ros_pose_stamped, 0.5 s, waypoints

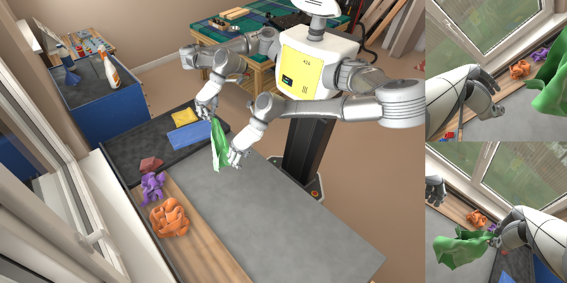R 592 -42 416, 0 1 -100, 100 1 0, 0, tips 17 44 135, 27 55 136, 6 52 136, -11 51 132. L 599 157 351, 0 0 -100, -100 -1 0, 35, tips 14 -25 134, 25 -76 135, 6 -76 135, -11 -77 131. Base. Camera 994 607 1061, -37 -59 -72, -81 59 -7
right_pose: {position: {x: 0.5922, y: -0.0419, z: 0.4161}, orientation: {x: -0.705, y: -0.710, z: -0.002, w: 0.003}}
right_gripper: {position: 0.0000}
right_thumb: {thumb_x: 0.0173, thumb_y: 0.0437, thumb_z: 0.1350}
right_index: {index_x: 0.0266, index_y: 0.0549, index_z: 0.1360}
right_middle: {middle_x: 0.0065, middle_y: 0.0523, middle_z: 0.1358}
right_ring: {ring_x: -0.0111, ring_y: 0.0513, ring_z: 0.1317}
left_pose: {position: {x: 0.5993, y: 0.1572, z: 0.3514}, orientation: {x: 0.711, y: -0.703, z: 0.000, w: 0.000}}
left_gripper: {position: 0.0353}
left_thumb: {thumb_x: 0.0143, thumb_y: -0.0248, thumb_z: 0.1341}
left_index: {index_x: 0.0251, index_y: -0.0765, index_z: 0.1351}
left_middle: {middle_x: 0.0060, middle_y: -0.0762, middle_z: 0.1354}
left_ring: {ring_x: -0.0112, ring_y: -0.0770, ring_z: 0.1314}
base: {forward: 0.0000, left: 0.0000, turn_left: 0.000}

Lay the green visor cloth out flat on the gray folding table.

right_pose: {position: {x: 0.5928, y: -0.0426, z: 0.4171}, orientation: {x: -0.705, y: -0.710, z: 0.000, w: 0.002}}
right_gripper: {position: 0.0005}
right_thumb: {thumb_x: 0.0199, thumb_y: 0.0663, thumb_z: 0.1256}
right_index: {index_x: 0.0221, index_y: 0.0411, index_z: 0.1303}
right_middle: {middle_x: 0.0058, middle_y: 0.0454, middle_z: 0.1324}
left_pose: {position: {x: 0.6004, y: 0.1572, z: 0.3528}, orientation: {x: 0.711, y: -0.704, z: 0.000, w: 0.000}}
left_thumb: {thumb_x: 0.0142, thumb_y: -0.0246, thumb_z: 0.1341}
left_index: {index_x: 0.0251, index_y: -0.0767, index_z: 0.1354}
left_middle: {middle_x: 0.0060, middle_y: -0.0761, middle_z: 0.1350}
left_ring: {ring_x: -0.0111, ring_y: -0.0771, ring_z: 0.1313}
base: {forward: 0.0002, left: 0.0000, turn_left: 0.000}
